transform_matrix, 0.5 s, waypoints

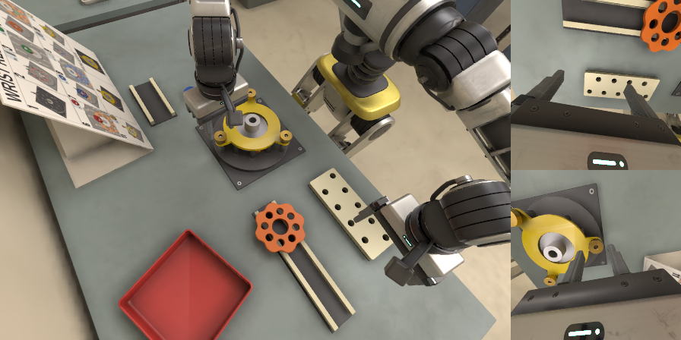R 434 71 116, 0 0 -100, 98 18 -1, 43. L 269 435 116, 0 0 -100, 0 -100 0, 110. Base. Camera 547 384 566, -27 -37 -89, -89 45 8
right matrix: -0.180 0.984 -0.005 0.434 0.984 0.180 -0.003 0.071 -0.002 -0.005 -1.000 0.116; gripper: 0.043
left matrix: 1.000 0.000 0.000 0.269 0.000 -1.000 0.000 0.435 0.000 0.000 -1.000 0.116; gripper: 0.110
base: 0.000 0.000 0.000

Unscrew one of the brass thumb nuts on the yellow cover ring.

right matrix: -0.074 0.997 0.002 0.434 0.997 0.074 -0.004 0.071 -0.004 0.002 -1.000 0.083
